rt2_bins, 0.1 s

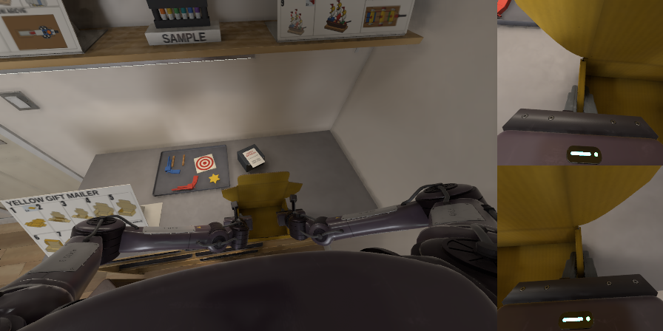R 371 -223 839, 57 -8 -82, -5 -100 7, 12. L 379 -3 839, 58 -2 -82, -6 -100 -1, 9. Base. Head -9 54. Camera 124 -12 1591, 57 -9 -81, -15 -99 0

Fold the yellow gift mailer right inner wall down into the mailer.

0 128 128 127 128 128 128 235 128 128 128 128 128 128 240 128 128 128 128 128
